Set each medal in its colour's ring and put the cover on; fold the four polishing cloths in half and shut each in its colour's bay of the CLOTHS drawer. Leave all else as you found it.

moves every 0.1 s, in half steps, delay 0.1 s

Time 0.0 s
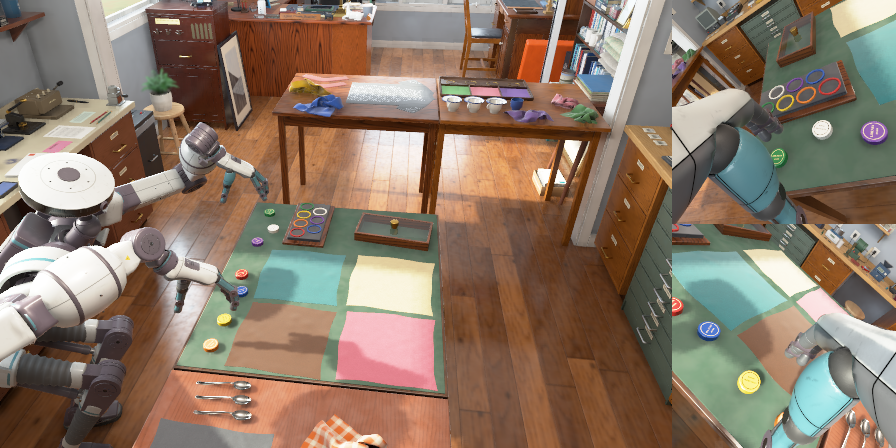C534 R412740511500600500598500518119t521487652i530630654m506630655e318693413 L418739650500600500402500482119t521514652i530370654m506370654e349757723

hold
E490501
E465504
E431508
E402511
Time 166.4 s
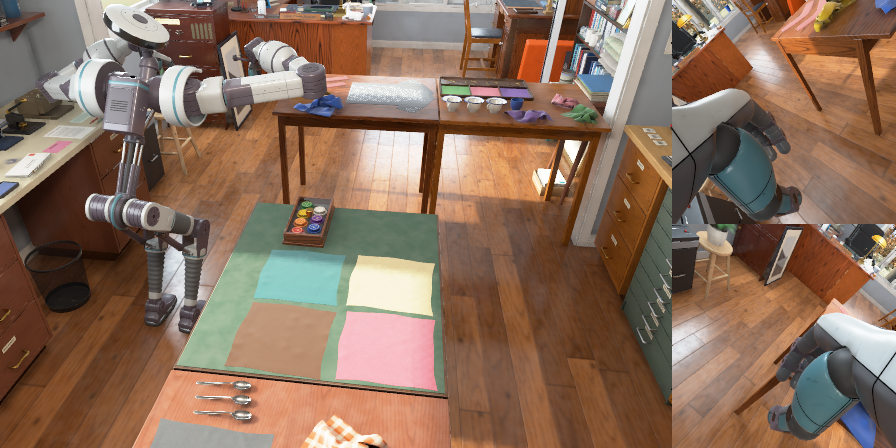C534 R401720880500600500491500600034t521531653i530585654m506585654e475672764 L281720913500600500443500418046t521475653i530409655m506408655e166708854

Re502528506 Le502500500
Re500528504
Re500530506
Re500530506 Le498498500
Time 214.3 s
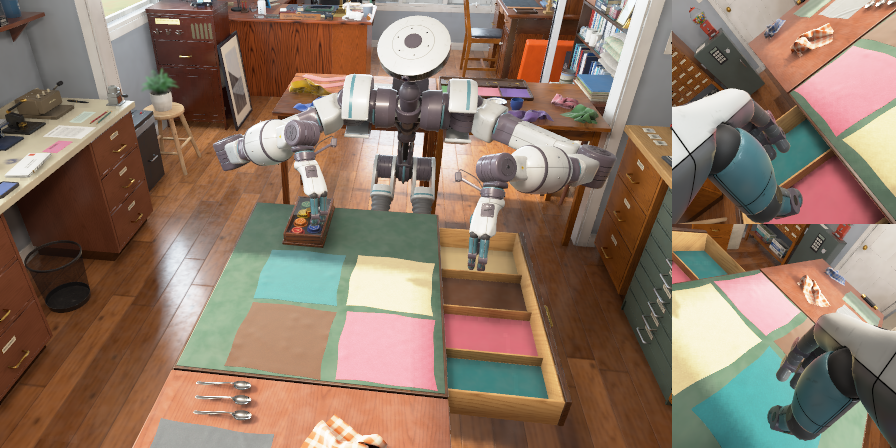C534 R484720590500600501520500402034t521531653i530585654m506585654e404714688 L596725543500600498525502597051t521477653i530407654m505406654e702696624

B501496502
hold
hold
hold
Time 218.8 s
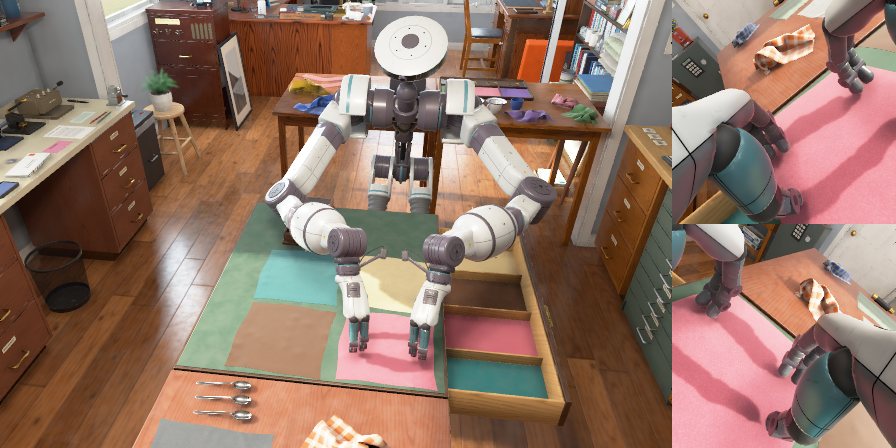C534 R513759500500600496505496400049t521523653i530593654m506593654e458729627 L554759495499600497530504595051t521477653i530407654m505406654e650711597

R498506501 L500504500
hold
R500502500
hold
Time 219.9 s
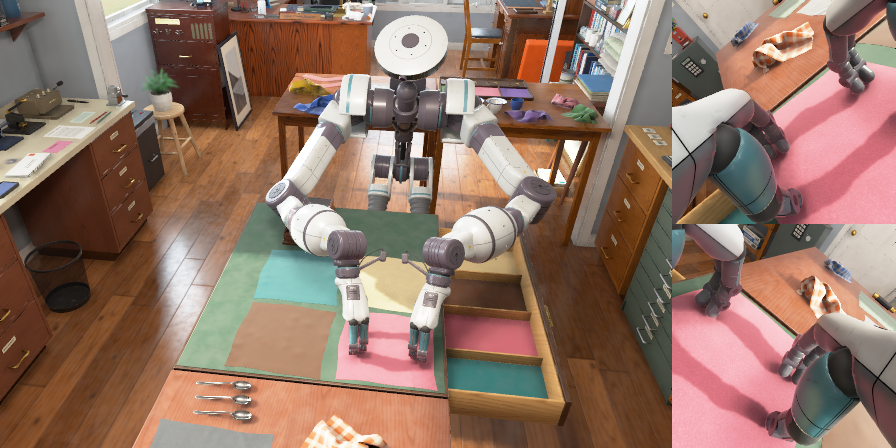C534 R513760500500600496505496400049t521524653i530593654m506593654e458730628 L554760495499600497530504595050t521477653i530407654m505406654e650711597

hold
Rt500501500i500499500m500498500 Lt500499500i500501500m500501500
R499506498t501503500i500498500m500499500 Lt501498500
R497506499t501510499i500494499m500497499 Lt501489498i500506499m501503499
Rt502519497i500489498m500495499 Lt502479496i500513498m501507499
Rt502521496i500488498m500494499 Lt502474494i500515497m500508498
R499506498t500495501i500504501m500501501 Lt499507501i500496501m500500501
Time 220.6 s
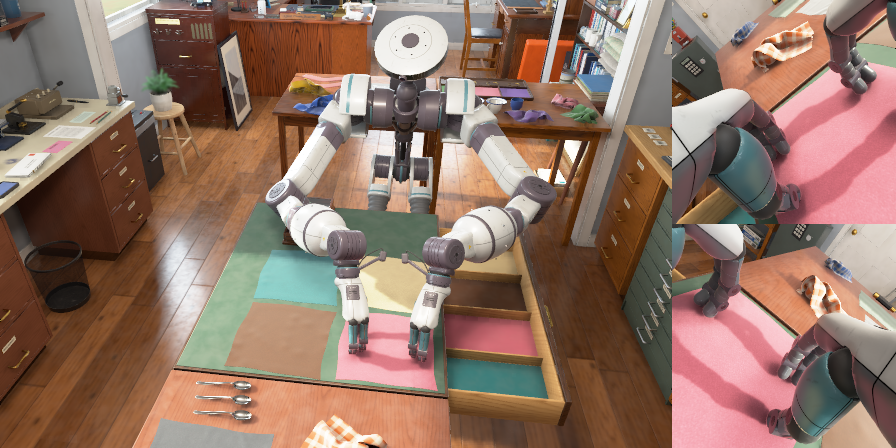C534 R513760501500600497505497400038t522530652i530587654m506590654e458730628 L554761495499600497531503595036t522468652i530413653m506409654e650711597

Rt499485503 L500500500t499516503
Rt498484503i500506502m500501501 Lt499516504i500492503m500498502
Rt498487502m500499500 Lt499509502i500499500
Rt499498501i500497500m500496500 Lt500501501i500504500m500503500
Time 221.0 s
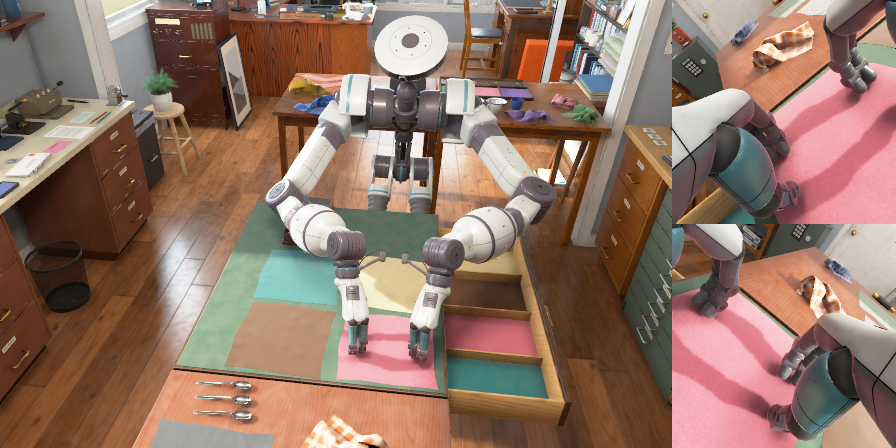C534 R513760500500600496505496400039t522530653i530590655m506590655e458730628 L554761495499600496530504595039t522470652i530410655m506410655e650711597

Rt500504500m500499500 Lt500498500m500502499
Rt501514498i500492498m500496499 Lt501489498i500507499m500504499
Rt502525493i499485496m500493497 Lt502477494i500514496m500507497
Rt503530491i499482495m500490497 Lt503468490i500519494m500510497
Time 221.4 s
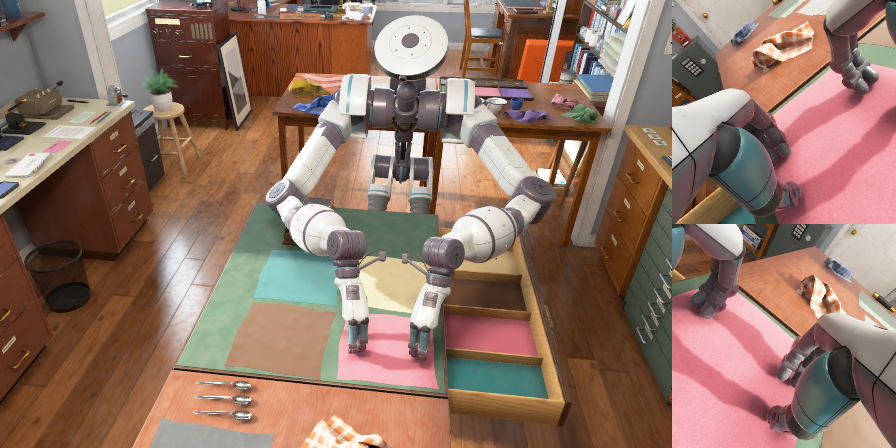C534 R513760501500600496505496400034t522532653i530586654m506587654e458730628 L554760495499600497530504595034t522468653i530415654m506413654e650711597

Rt501518494i500489497 Lt502478493i500514496m500508498
Rt498481505i501510503m500503502 Lt498519505i500490503m500497502
Rt498478507i501510504m500504503 Lt498522507i500489504m500495503
Lm500496503
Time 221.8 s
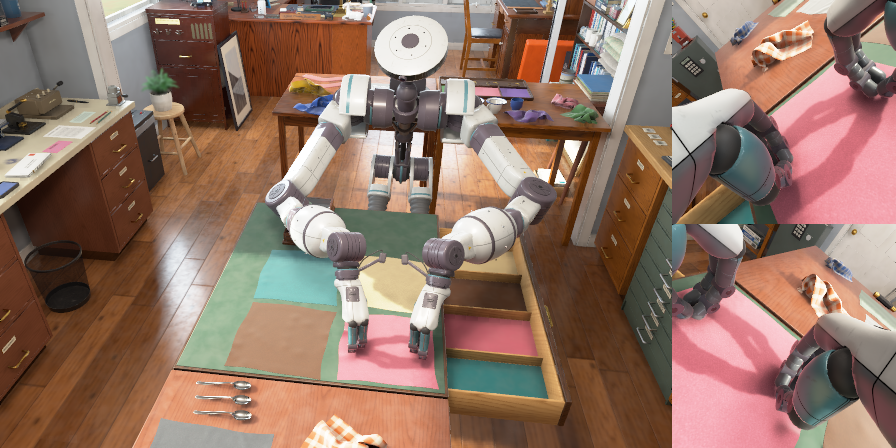C534 R513761500500600496505496400002t523553648i530573651m506579652e458731628 L554761495499600497530504595001t523446647i530427651m506422652e650711598

Rt499490503i500502501m500500501 Lt499508502i500498501m500500501
Rt499497501i500498500m500498500 Lt500501501i500501501m500503500
Rt500501501i500498500m500499500 Lt500499500i500499500m500501499
Rt500506499i500496499m500498499 Lt500493499i500503499m500502499
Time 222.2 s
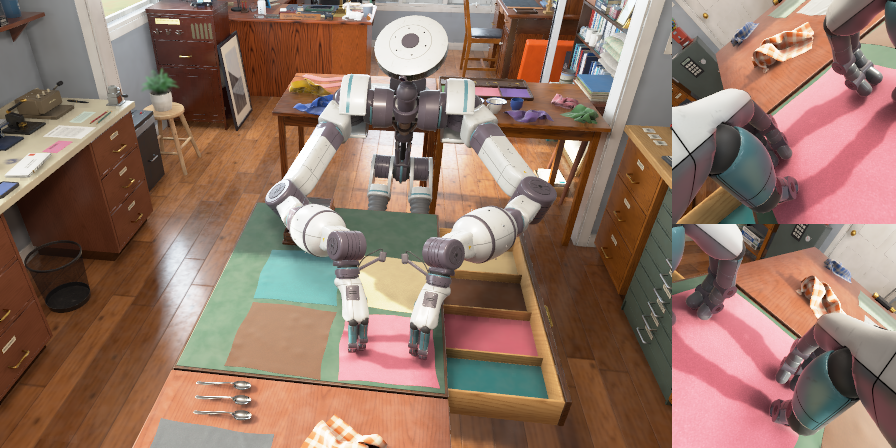C534 R513760500500600496505496400022t522538653i530581655m506581654e458730628 L554760495499600496530504595024t522463653i530418655m506419655e650711597

Rt500498500i500499500m500498500 Lt501486497i500508498m500504499
Lt502482495i500511497m500505498
Rt499495501 Lm500505499
Lt499513503i500495502m500498501
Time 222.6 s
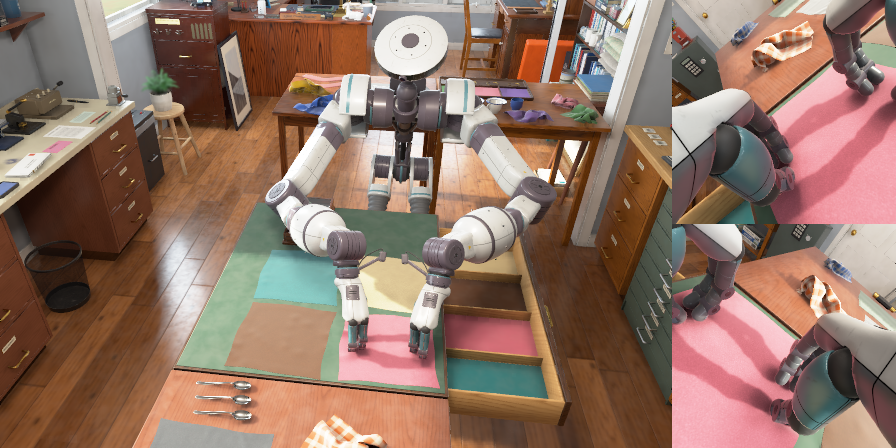C534 R513761500500600496505496400020t522539652i530579654m506579654e458730628 L554761495499600497530504595002t523448649i530427652m506423653e650711598

Rt499500501i500498500m500498500 Lt498515505i500495503m500499502
Rt500504499i500496499m500498499 Lt499509503i500495502m500498501
Rt501513496i499490497m500495498 Lt500497500i500502500m500501500
Rt502519494i499487496m500493498 Lt499504501i500501500
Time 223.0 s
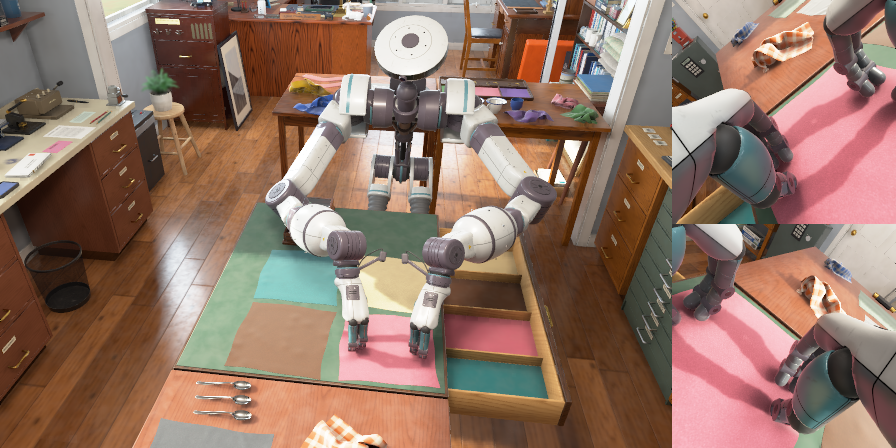C534 R513760500500600496505496400017t522540653i530576654m506577654e458730628 L554761495499600496530504595015t522457652i530423654m506422654e650711598

Rt502519494i500488496m500493498 Lt499502501i500502500m500503500
Rt502521491i500487495m501492497 Lt500498500m500501500
Rt502516494i500489496 Lt501491498i500505498m500502499
Rt499487505i500508503m500505503 Lt501485495i500509497m500504498
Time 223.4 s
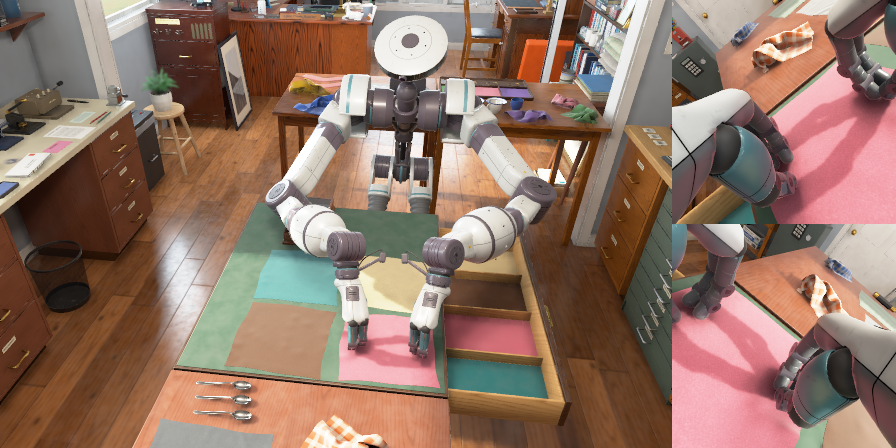C534 R513761500500600496505496400000t522555648i530568652m506568651e458731628 L554761495499600497530504595012t522457653i530425654m506424654e650711597

Rt500495503i500501501m499504503 Lt502481493i500511496m500506498
Rt499489504i500506502m499505503 Lt502480491i500513495m500507497
Rt499496502i500503501 Lt502484493m500505498
Rt499492502i500501501 Lt502487495i499511496
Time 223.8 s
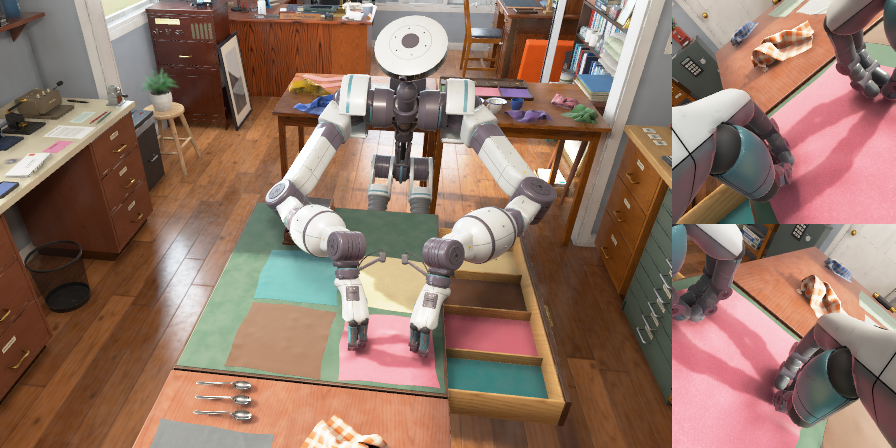C534 R513761500500600496505496400002t522550651i530573654m506572654e458730628 L554761495499600497530504595000t522444648i530431652m506431651e650711598

Rt499491503m500500501 Lt499514505i499494503m500494504
Rt499490502 Lt500510504i500495502
Rt499497501i500499500m500498500 Lt501500501i500501500m500498502
Rt499500500m500499500 Lt502485495i500510496m500506498
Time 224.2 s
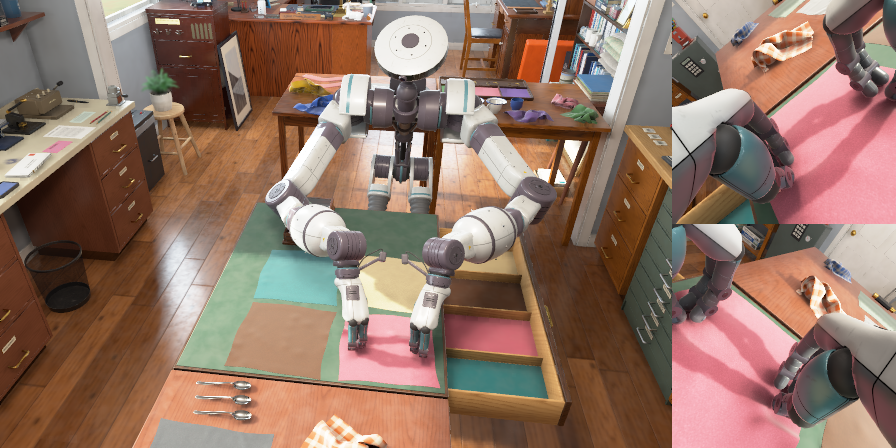C534 R513761500500600496505496400007t522545653i530573654m506573655e458730628 L554761495499600496530504595004t522451652i530427654m506427654e650711598

Rt501508498i500495499m500497499 Lt502480493i499513495m500508497
Rt502516495i500490497m500495498 Lt502485494
Rt502520493i499488495m501494497 Lt500511503i500496502m500497502
Rt501514495i499492497 Lt500510503i501497501
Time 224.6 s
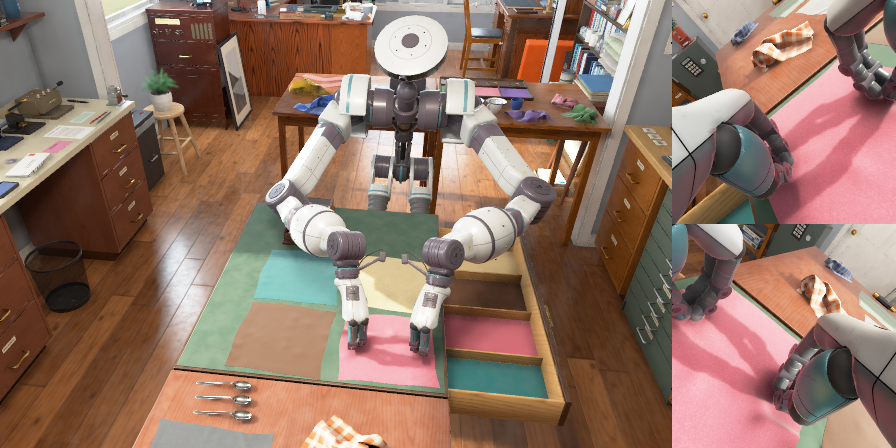C534 R513761500500600496505496400000t522554651i530567653m506569653e458730628 L554761495499600496530504595000t521444650i529431653m506433652e650711598

Rt500492503i500503502m500502502 Lt501501501i501500500m500498501
Rt500495503i500500502m499500503 Lt502485495i500509497m500505498
Rt500497502i501499501m499499502 Lt504471487i499518492m501510495
Rt500501501i500496500m500496500 Lt504470485i499519491m501510495
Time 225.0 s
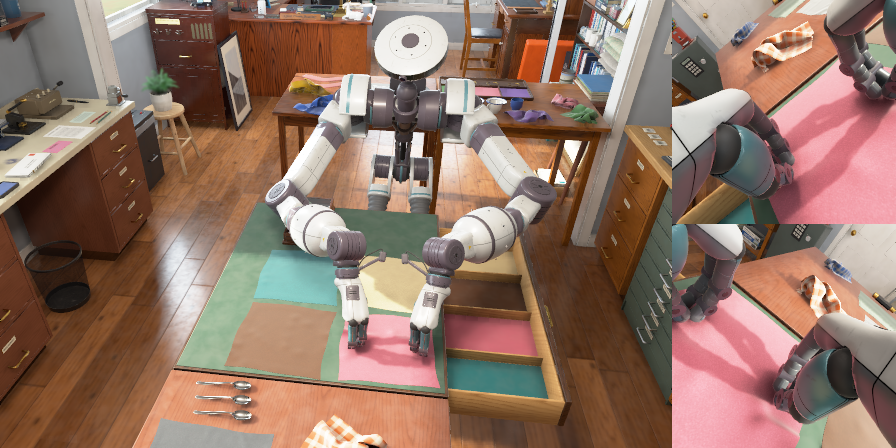C534 R513761500500600496505496400000t521551652i530568655m506568655e458730628 L554761495499600496530504595000t522444651i530431653m506433653e650711598

Rt500502501i500495500m500494500 Lt504473486i499520491
Ri500494500 Lt500507504i500498502m499497503
Rt500504500i500493499m500496500 Lt500506504i500500502m499499503
Rt501510497i499491497m501497498 Lt500505503i501501501m499500503
